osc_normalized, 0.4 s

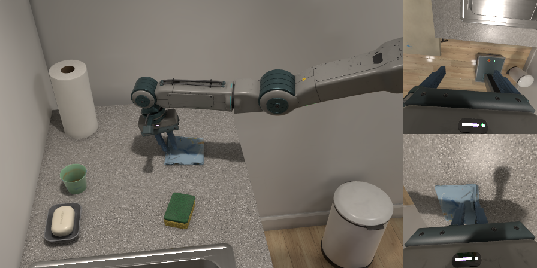R 725 -441 40, -26 3 -96, 96 -12 -26, 22. L 451 378 298, 0 0 -100, 0 -100 0, 110. Camera 742 598 987, -8 -75 -66, -99 12 -1

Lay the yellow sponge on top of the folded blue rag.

[0.030, -0.002, 0.134, -0.056, -0.292, 0.000, 0.60, 0.000, 0.000, 0.000, 0.000, 0.000, 0.000, -1.00]
